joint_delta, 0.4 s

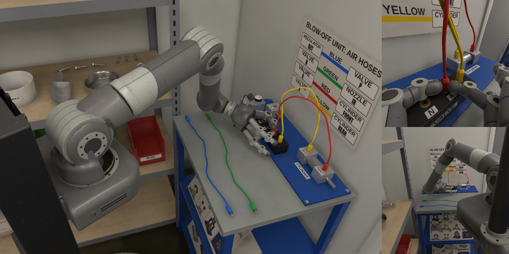R joints 0 74 21 83 105 -106 94, 736 -93 67, 40 -89 -24, -91 -41 0, 9, tips 0 -18 158, 30 95 176, 0 14 161, -30 95 176. Torso joints 854. Base. Camera -125 -590 870, 51 57 -64, 75 -66 1

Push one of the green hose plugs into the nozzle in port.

R493491511509516486509518t500492500i500519489m500510499r500523486 B500500500
